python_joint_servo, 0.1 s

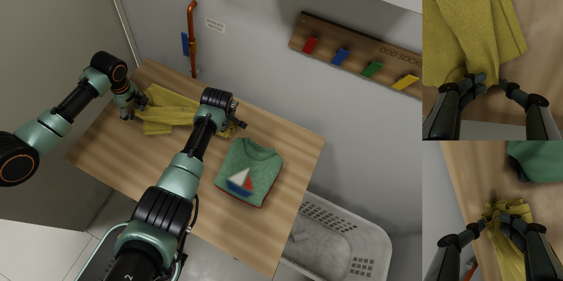R joints 40 -10 43 -13 -60 -164, 696 -146 847, 39 -3 -92, -91 12 -39, 23, tips 0 -20 146, 12 19 147, -12 20 147. L joints 28 -9 63 -6 -89 6, 571 155 832, 4 -4 -100, -100 -4 -3, 23, tips 0 21 145, 12 -19 146, -12 -19 147. Torso joints 807. Base. Camera 288 -278 1608, 36 17 -91, 47 -88 2
right.servo_j([0.693, -0.174, 0.747, -0.232, -1.055, -2.855])
right.gripper.move(0.023)
right.move_thumb(0.000, -0.020, 0.146)
right.move_index(0.012, 0.019, 0.147)
right.move_middle(-0.012, 0.020, 0.147)
left.servo_j([0.483, -0.154, 1.108, -0.104, -1.554, 0.111])
left.gripper.move(0.023)
left.move_thumb(0.000, 0.021, 0.145)
left.move_index(0.012, -0.019, 0.146)
left.move_middle(-0.012, -0.019, 0.147)
torso.move(0.807)
base.move(0.000, 0.000, 0.000)

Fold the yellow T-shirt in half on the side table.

right.servo_j([0.693, -0.174, 0.748, -0.231, -1.056, -2.856])
right.gripper.move(0.027)
right.move_thumb(0.000, -0.023, 0.146)
right.move_index(0.012, 0.022, 0.147)
right.move_middle(-0.012, 0.023, 0.147)
left.servo_j([0.481, -0.153, 1.111, -0.103, -1.556, 0.110])
left.gripper.move(0.027)
left.move_thumb(0.000, 0.024, 0.145)
left.move_index(0.012, -0.022, 0.146)
left.move_middle(-0.012, -0.022, 0.147)
